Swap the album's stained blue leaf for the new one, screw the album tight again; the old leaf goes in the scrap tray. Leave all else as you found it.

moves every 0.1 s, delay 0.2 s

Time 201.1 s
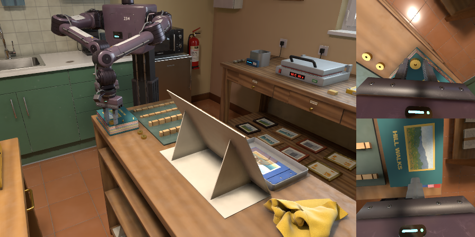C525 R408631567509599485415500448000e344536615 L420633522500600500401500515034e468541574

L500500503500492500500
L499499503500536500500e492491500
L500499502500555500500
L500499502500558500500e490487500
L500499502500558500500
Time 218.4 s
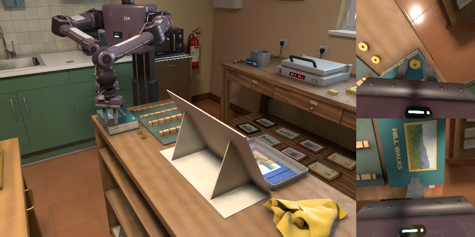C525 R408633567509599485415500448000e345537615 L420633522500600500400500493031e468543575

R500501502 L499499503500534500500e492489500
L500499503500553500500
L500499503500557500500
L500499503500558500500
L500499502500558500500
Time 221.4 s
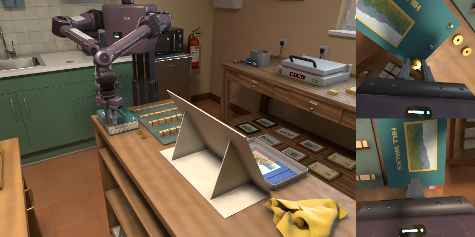C525 R409634567509599485415500448000e345538615 L420634522500600500585500447024e465533575

L500499502500536500500e495502500
L500499502500536500500e496505500
L500499502500536500500
L500499502500536500500e496504499
L499499502500536500500
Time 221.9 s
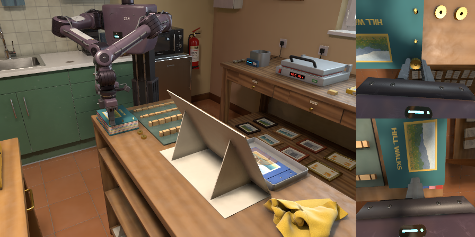C525 R409634567509599485415500448000e345538615 L420634522500600500530500405024e465532575

L499499502500536500500e494503501
L499499502500536500500
L500499502500536500500
L500499502500536500500
L500499502500536500500
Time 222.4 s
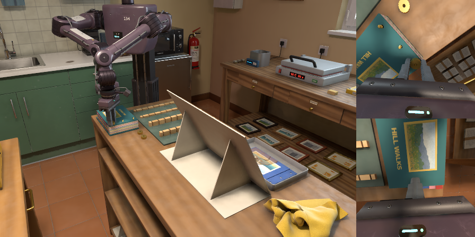C525 R409634567509599485415500448000e345538615 L420634522500600500462500408024e465531575

L500498502500533500500
L500498502500520500500
hold
L500498502500501500500
hold
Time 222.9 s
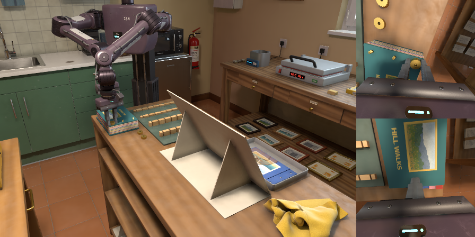C525 R409634567509599485415500448000e345538615 L420634522500600500425500434024e463528575

L500498502500500500514
L500498502500500500509
hold
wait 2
L500500502
L500500502500495500500
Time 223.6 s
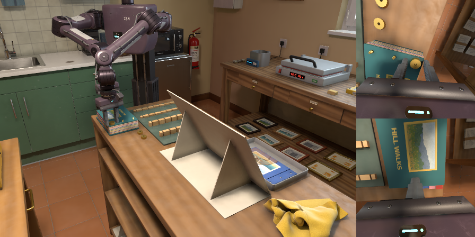C525 R409634567509599485415500448000e345538615 L420633522500600500425500434033e464528575

L500500502500475500500
L500499501500453500500
L500499501500444500500
L500500502500442500500
L500499502500442500500
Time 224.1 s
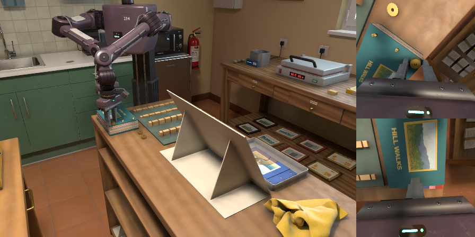C525 R409634567509599485415500448000e345538615 L420633522500600500465500406033e465530575

L501499502500442500500
L501499502500442500500
L500500502500442500500
L500499502500442499500
L500499502500442499500e493508502
